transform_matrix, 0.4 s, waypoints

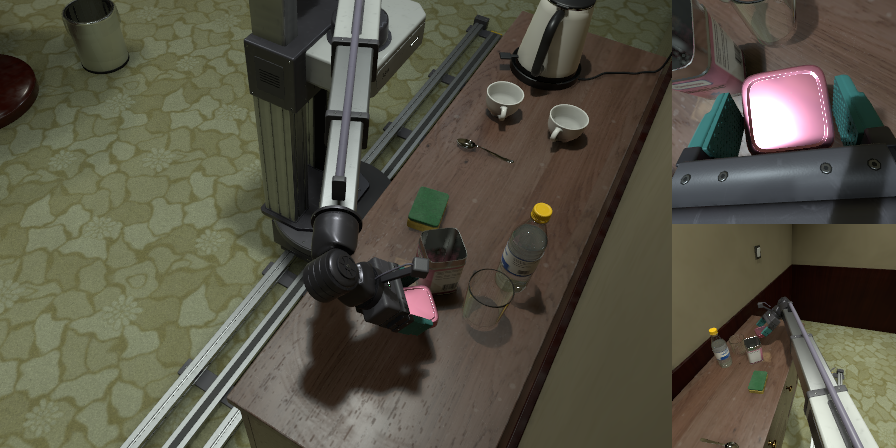R 508 -611 100, 59 51 -63, 66 -76 0, 81. Camera 647 -1121 954, -31 54 -78, 85 52 2
matrix: 0.476 0.655 0.586 0.508 0.416 -0.755 0.507 -0.611 0.775 0.003 -0.632 0.100; gripper: 0.081

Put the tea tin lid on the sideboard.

matrix: 0.466 0.655 0.595 0.508 0.407 -0.755 0.514 -0.611 0.786 0.003 -0.618 0.053; gripper: 0.071
